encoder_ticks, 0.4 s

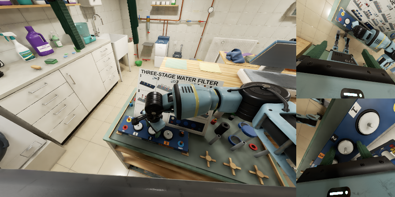R joints 103 14 -102 102 -97 78 -40, 404 -6 906, 0 0 -100, 78 62 0, 67. L joints 138 25 -72 89 125 -115 85, 380 103 1335, -4 -8 -100, 12 -99 7, 110. Torso joints 471. Base. Head 3 45. Camera 151 4 1394, 71 4 -71, 5 -100 0
3223,2210,891,3205,944,2941,1595,67,3624,2334,1232,3057,3470,737,3013,110,471,0,0,2048,2082,2559

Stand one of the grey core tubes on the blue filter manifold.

3261,2225,924,3231,984,2975,1603,33,3624,2333,1232,3056,3470,737,3013,110,471,0,0,2048,2082,2559
